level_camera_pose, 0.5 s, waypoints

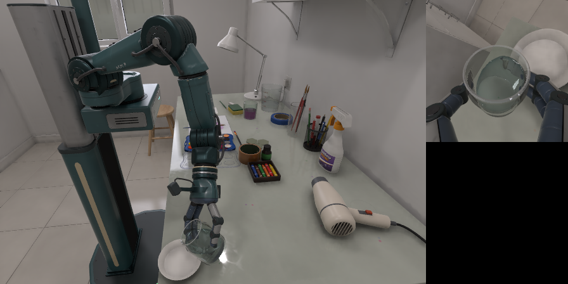R -31 415 314, -4 71 -70, -64 52 56, 59, tips 0 -37 122, 10 37 123, -10 37 123. Camera 495, -1 49 87, 100 2 0
R492604328496571430436552556059t500500500i500500500m500500500

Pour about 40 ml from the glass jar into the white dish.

R492604329496571430436552556045t500537488i500470494m500469493
